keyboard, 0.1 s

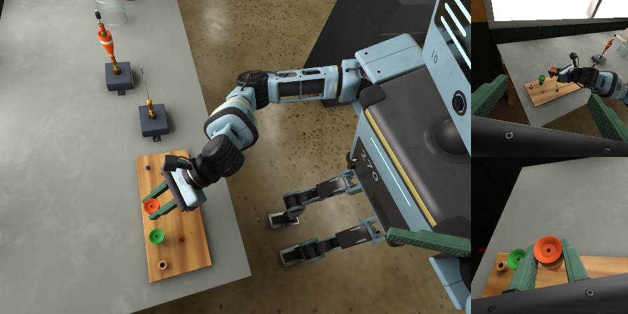R -105 572 158, -72 56 -41, -50 0 87, 32. L 219 265 -5, -85 44 30, 33 1 94, 110. Base. Camera 680, 14 87 47, 99 -15 0

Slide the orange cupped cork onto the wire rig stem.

R> a1 r13 w18 e1 x32
